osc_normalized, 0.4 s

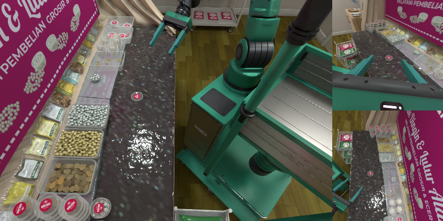R 574 192 190, -15 86 -49, 99 13 -7, 103. Camera 52 652 711, 40 -38 -83, -68 -73 1

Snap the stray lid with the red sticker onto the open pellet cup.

[0.004, 0.446, -0.356, -0.413, 0.046, -0.205, -0.34]
